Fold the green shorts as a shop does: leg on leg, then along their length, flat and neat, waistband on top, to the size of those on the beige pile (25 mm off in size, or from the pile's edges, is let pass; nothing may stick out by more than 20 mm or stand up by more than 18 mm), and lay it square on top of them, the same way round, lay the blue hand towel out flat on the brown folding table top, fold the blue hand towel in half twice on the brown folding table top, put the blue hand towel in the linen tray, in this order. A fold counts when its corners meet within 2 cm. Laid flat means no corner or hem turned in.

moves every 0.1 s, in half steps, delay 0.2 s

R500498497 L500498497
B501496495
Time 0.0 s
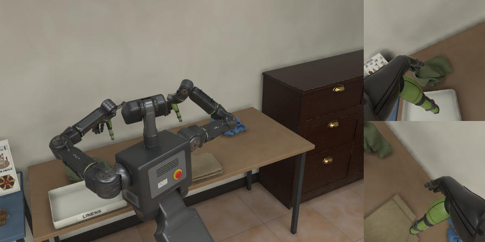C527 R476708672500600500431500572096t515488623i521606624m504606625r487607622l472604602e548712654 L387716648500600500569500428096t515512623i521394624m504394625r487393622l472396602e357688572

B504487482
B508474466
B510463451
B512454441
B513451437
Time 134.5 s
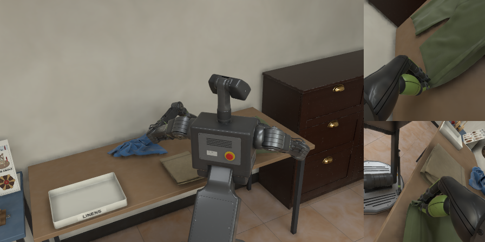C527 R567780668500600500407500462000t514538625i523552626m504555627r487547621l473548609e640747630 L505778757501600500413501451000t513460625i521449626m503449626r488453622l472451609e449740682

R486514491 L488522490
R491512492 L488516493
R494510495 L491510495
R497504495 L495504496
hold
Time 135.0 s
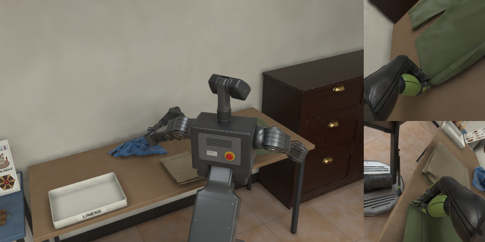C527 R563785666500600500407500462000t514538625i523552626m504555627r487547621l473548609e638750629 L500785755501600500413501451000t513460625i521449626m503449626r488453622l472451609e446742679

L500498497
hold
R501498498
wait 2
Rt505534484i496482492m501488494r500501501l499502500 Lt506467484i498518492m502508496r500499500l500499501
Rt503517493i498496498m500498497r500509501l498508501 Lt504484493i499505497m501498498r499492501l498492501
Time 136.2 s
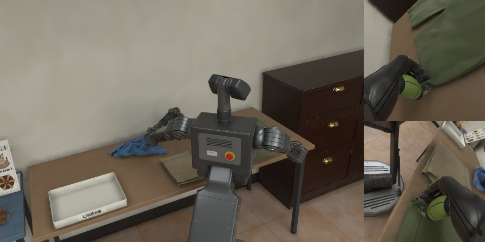C527 R563785666500600500407500462018t515531624i521564626m504564625r487563622l471567610e637751629 L500785755501600500413501451017t515469624i521438626m504436625r486435623l471433610e446742678

Rt500501500r500503500l501503500
Rt500502500m500499500
Rt500501500
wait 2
R501490498 L503488497
R501480498 L503480497
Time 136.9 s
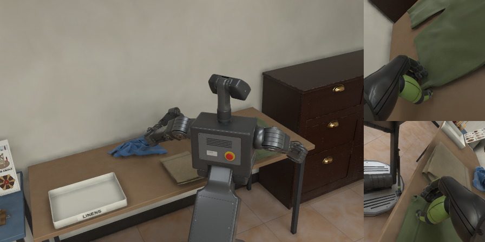C527 R563785666500600500407500462032t515523624i521571625m504570625r488571621l473573609e637751629 L500785755501600500413501451033t515477624i521429625m504429625r487429622l472427609e446742678

R498470499 L500470497
R498464499 L501462496
R503462500500506500500e499494507 L504458495500502500500
R507460501500514500500 L507458495499506502500
R525458505500522500500 L514458496502510501500
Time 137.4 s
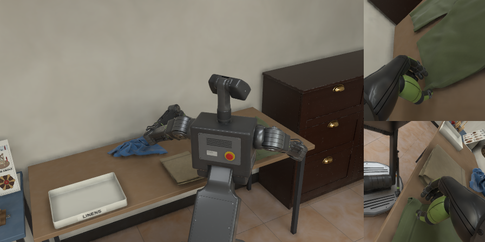C527 R563778666500600500407500463032t515523624i521571625m504570625r488571621l473573609e638749631 L500779755501600500413501451033t515477624i521429625m504429625r487429622l472427609e445740679

R545456511500528500500 L523458490502512501500
R564458516500532500500 L537458486500512500500
R578460525500532500500 L547458484500512500500
R584462527500528500500 L548460482500510500500
R584466524500526500500 L544464481500510500500
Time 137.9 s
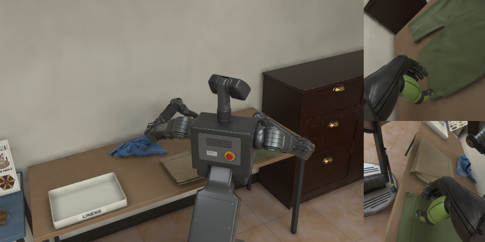C527 R574767670500600500401500486032t515523624i521571625m504570625r488571621l473573609e645745627 L506768753500600500408500460033t515477624i521429625m504429625r487429622l472427609e447737682

R572472520500522500500 L535470482500508500500
R556478517500516500500 L529478487500506500500
R531486510 L516486493
hold
hold
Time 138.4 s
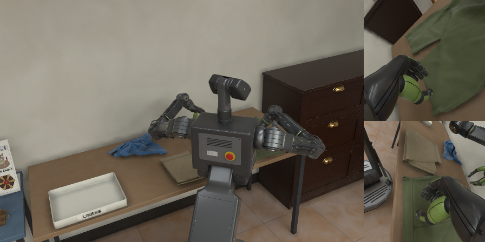C527 R592760676499600500400499507032t515523624i521571625m504570625r488571621l473573609e654738620 L516761749500600500406500467033t515477624i521429625m504429625r487429622l472427609e451736686

hold
hold
R501498498 B500499501
B500496510
B501490525
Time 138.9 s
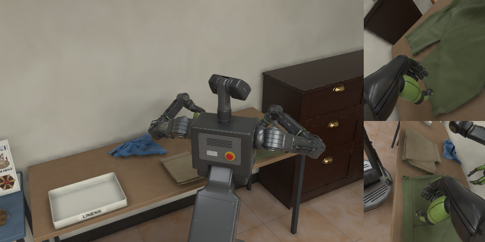C527 R593760676500600500400500506032t515523624i521571625m504570625r488571621l473573609e655738620 L516760749500600500406500467033t515477624i521429625m504429625r487429622l472427609e451736686

B503483542
B504477555
B504475562
B503474564
B503476558
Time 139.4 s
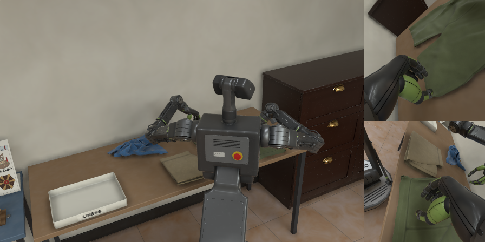C527 R589760682500600500400500492032t515523624i521571625m504570625r488571621l473573609e658738631 L503760743500600500411500454033t515477624i521429625m504429625r487429622l472427609e448736674

B503480549
B502486535
B501493518
hold
hold
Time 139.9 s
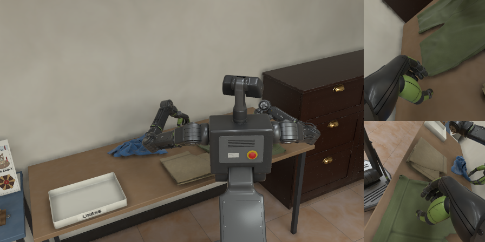C527 R584760687500600500403499474032t515523624i521571625m504570625r488571621l473573609e660738653 L488760732500600500421500439033t515477624i521429625m504429625r487429622l472427609e446736653

hold
hold
hold
R517498504500502500500 L517496488
R532496511500506500500 L532496477500502500500
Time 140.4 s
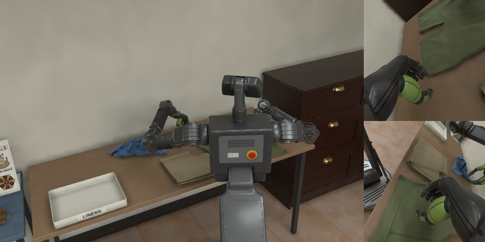C527 R583760687500600500403500474032t515523624i521571625m504570625r488571621l473573609e660738653 L488760732500600500421500439033t515477624i521429625m504429625r487429622l472427609e446736652

R547498518500510500500 L549498465500504500500
R557502525500512500500 L562498458500504500500
R564502529500512500500 L569496450500504500500
R568500530500514500500 L570496446500506500500
R566502530500514500500 L568498442500506500500
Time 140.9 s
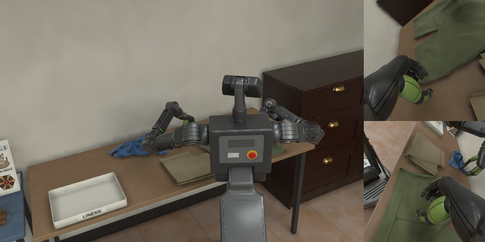C527 R594760692500600500402500482032t515523624i521571625m504570625r488571621l473573609e665736650 L499760724500600500420500440033t515477624i521429625m504429625r487429622l472427609e446738650

R562504532501514498500 L568500442498506499500
R560502531501516498500 L571498441498506499500
R557500531500516500500 L571500441500504500500
R557504531500514500500 L569502443500504500500
R553506530501512498500 L569502443500506500500
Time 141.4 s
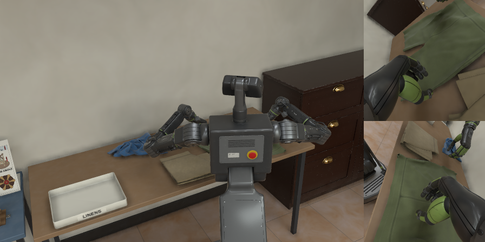C527 R611761701500600500400500496032t515523624i521571625m504570625r488571621l473573609e671733645 L518760709500600500417500445033t515477624i521429625m504429625r487429622l472427609e448742649

R548506526501510498500 L568506442500506500500
R548508526501510498500 L569510440498506499500
R545510527500508500500 L566512438498506499500
R541512528500508500500 L562512440500506500500
R539518532501508498500 L562518440500506500500
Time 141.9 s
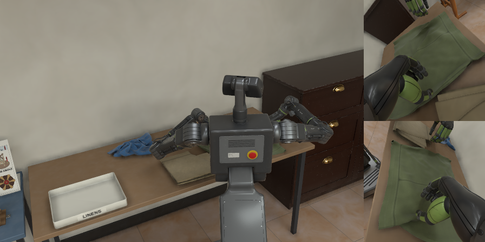C527 R626764710500600500400500506032t515523624i521571625m504570625r488571621l473573609e673731643 L538762693500600500414500449033t515477624i521429625m504429625r487429622l472427609e455748652

R536522532501510498500 L562522440500506500500
R534520531500508500500 L557522443501506498500
R531516525500506500500 L548520447501506498500
R522512520501506498500 L537516455
R514508514501506498500 L525512466500504500500
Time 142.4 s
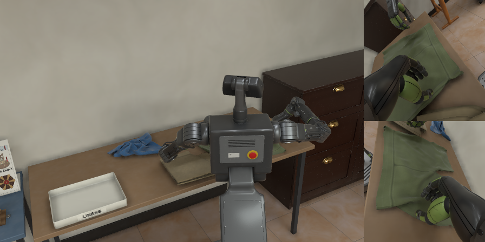C527 R637769718499600499401499514032t515523624i521571625m504570625r488571621l473573609e671731646 L554768677500600500411500454033t515477624i521429625m504429625r487429622l472427609e466755653

R505504507 L510504482
L502500494
hold
R498496499
hold
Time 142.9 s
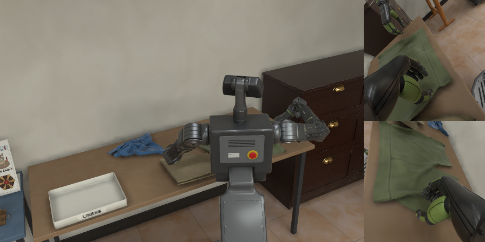C527 R639771721500600499401500517032t515523624i521571625m504570625r488571621l473573609e669731648 L559771672500600501410500456033t515477624i521429625m504429625r487429622l472427609e471759653

hold
R497496497 L496498499
R496496499 L494498501
R496496499
L496500499
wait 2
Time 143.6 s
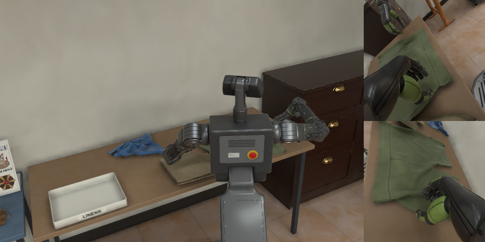C527 R639771721500600499401500517032t515523624i521571625m504570625r488571621l473573609e669731648 L559771672500600500410500456033t515477624i521429625m504429625r487429622l472427609e471759653

Le494490508
Le481470523
Le474452533
L498498499e472446534
Le475444534
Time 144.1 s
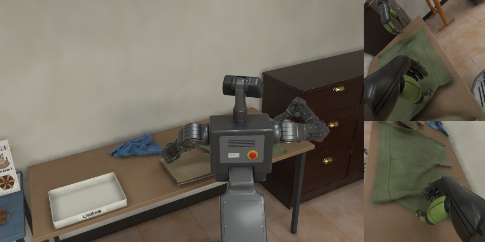C527 R639771721500600500401500517032t515523624i521571625m504570625r488571621l473573609e669731648 L559771672500600501410500456033t515477624i521429625m504429625r487429622l472427609e469756655

Le479444532
L497498497498500499500e482446529
hold
hold
L500496497
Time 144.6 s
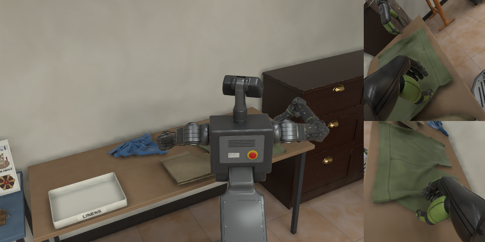C527 R639771721500600500401500517032t515523624i521571625m504570625r488571621l473573609e669731648 L559771672500600500410500456033t515477624i521429625m504429625r487429622l472427609e463741664

hold
hold
R498502499t500498500i500501500m500502500r500502500l500502500 L501504496t500502500i500498500m500498500r500498500l500498500
R499508502 L506512492
R500518503 L510518490
R502522504 L513522487e513512497
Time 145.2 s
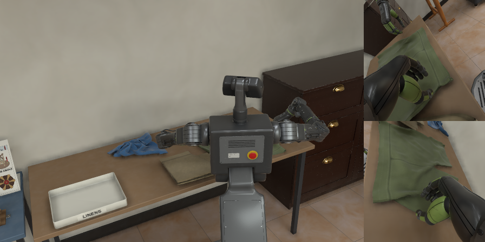C527 R639771721500600500401500517033t515523624i521571625m504571625r488571621l473573609e669731648 L559771672500600500410500456033t515477624i521429625m504429625r487429622l472427609e462741664

R502524504 L514524486
R500522503 L514522486
R502518501 L510520488
R502512501 L505514491
R500506500 L502506494
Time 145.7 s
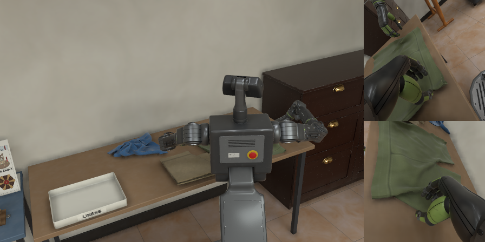C527 R640778723500600499401500517036t515521624i521572625m504572625r488573621l473575609e667733649 L563777669500600500410500456037t515479624i521427625m504427625r487427622l472426609e466745663

hold
hold
hold
R498502499 L497506497
R498510499 L496512499
R497516497 L496516499
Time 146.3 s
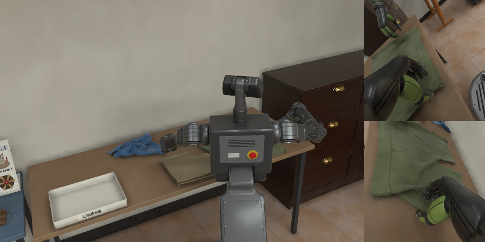C527 R640780723500600499401500517036t515521624i521572625m504572625r488573621l473575609e667733649 L564779668500600500410500456037t515479624i521427625m504427625r487427622l472426609e467746663

R498518499 L497518500
R498518499 L498518499
R498516499 L497516497
R498514499 L497514497
R498510499 L498512499
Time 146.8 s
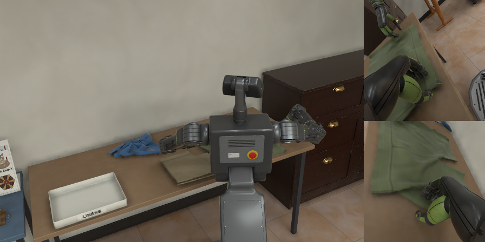C527 R640784723500600500401500517036t515521624i521572625m504572625r488573621l473575609e666735650 L563784668500600500410500456037t515479624i521427625m504427625r487427622l472426609e466748661

R498504499 L498506499
R498502499 L498502499
hold
Ri500501500 L498500499
Rm500500501
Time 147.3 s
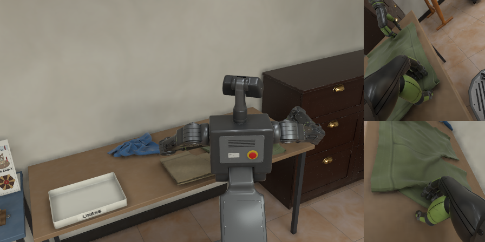C527 R640787724500600500401500517036t515521624i521572625m504572625r488573621l473575609e665736650 L563787668500600500410500456036t515479624i521428625m504428625r487427622l472426609e465749659

hold
Rt500505500i500496500m500496500r500495500l500496500 Lt500495500i500505500m500505500r500505500l500506500
Rm500495500
Ri500495500m500495500r500495500l500496500 Lm500505500r500505500
Rt500504500i500495500m500495500r500495500l500495500 Lt500496500i500505500m500505500r500505500l501505500
Rt500504500i500495500m500495500r500495500l500495500 Li500505500m500505500r500505500l501505500
Ri500495500m500495500r500495500l500495500 Lt500496500i500505500m500505500r500505500l500505500
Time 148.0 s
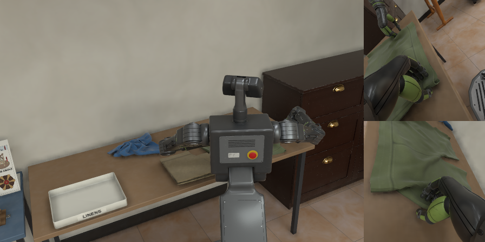C527 R640787724500600500401500517026t515526624i521567625m504567625r488567621l472570609e665736650 L563787668500600500410500456028t515474624i521432625m504432625r487433622l472431609e465749659

Rt500504500i500495500m500495500r500495500l500494500 Lt500496500i500506500m500505500r500505500l500504500
Rt500504500i500495500m500495500r500495500l500494500 Lt500496500i500506500m500505500r500505500l500504500
Ri500495500m500495500r500495500l500494500 Lt500496500i500506500m500505500r500505500l500504500
Rt500504500i500495500m500495500r500495500l500494500 Lt500496500i500507499m500505500r500505500l500504500
Rt499504500i500494500m500495500r500495500l500494500 Lt500495500i500508499m500506500r500506500l500504500
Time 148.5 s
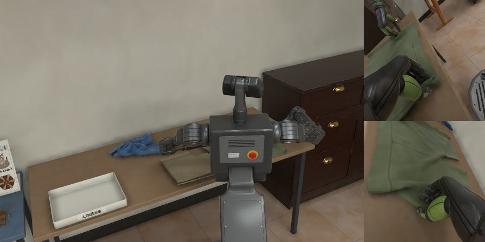C527 R640787724500600500401500517013t515532624i521560626m504560625r488559622l472561610e665736650 L563787668500600500410500456016t515469624i521438626m504440626r487441622l472439609e465749659

Rt499504500i500494500m500494500r500495500l500494500 Lt500495500i500507500m500506500r500506500l500504500
Rt500505500i500493500m500494500r500495500l501494500 Lt500494500i500506500m500506500r500506500l500504500
R501500498t500505500i500493499m500494500r500495500l501494500 Lt500494499i500507499m500506499r500506500l500504500
Rt500505500i499493498m500494499r500495500 Lt500492499i500508498m500507499l500505500
Rt500506500m500494499r500496500 Lt500491497i499506498m500503498r500503499l500505500
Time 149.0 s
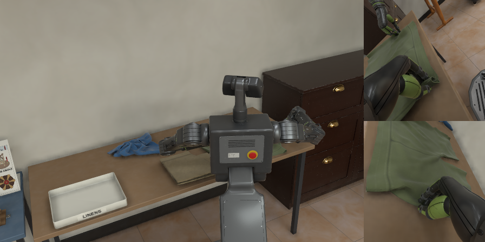C527 R640787724500600500401500517001t515537625i522553626m504553626r488552622l472552610e665736650 L563787668500600500410500456005t515466625i521446626m504447626r487449622l472445609e465749659

Rt500507499 Lt502478492i499512495m500506497
Rt501506499i500498500m500499500 Lt504466485i498518492m501509495
Rt502517494i499492497m501495497 Lt505462482i498518491m501510495
Rt504529488i498485494m501492496
Rt505536482i498481491m501489494 Li498519491
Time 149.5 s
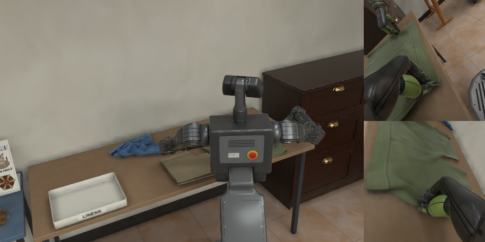C527 R640787724500600500401500517000t514538626i521550626m504549626r488547622l473549610e665736650 L563787668500600500410500456000t515466625i521451625m504450625r487452622l472451609e466749659

Ri499484492
hold
Rt507526486
hold
hold
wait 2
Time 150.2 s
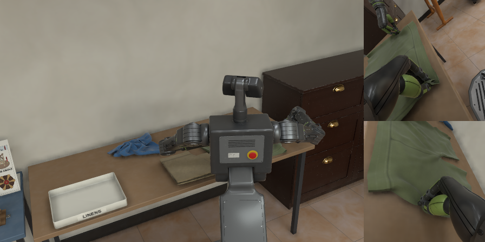C527 R640787724500600500401500517000t512551621i521545624m502547625r488547622l473549610e665736650 L563787668500600500410500456000t515464625i522449626m503450625r487452622l472451609e466749659

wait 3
R501494498 L498496499
R503488500 L498490499
R503482500 L500484497t504464483
R504478498 L500480497
R507476498 L498478496
R510478500 L497478497
R512480502t506522487 L498478499
